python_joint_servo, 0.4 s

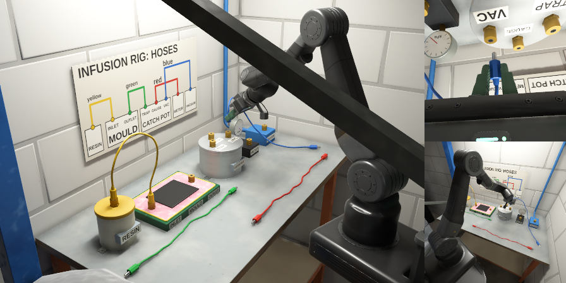R joints 1 39 78 30 23 -39, 726 -25 212, 67 18 -72, -24 97 2, 17. Torso joints 483. Base. Camera -464 939 782, 74 -54 -40, -60 -80 -1
arm.servo_j([0.019, 0.679, 1.361, 0.528, 0.396, -0.672])
arm.gripper.move(0.017)
torso.move(0.483)
base.move(0.000, 0.000, 0.000)

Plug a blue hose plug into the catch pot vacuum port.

arm.servo_j([0.038, 0.712, 1.346, 0.620, 0.390, -0.788])
arm.gripper.move(0.000)
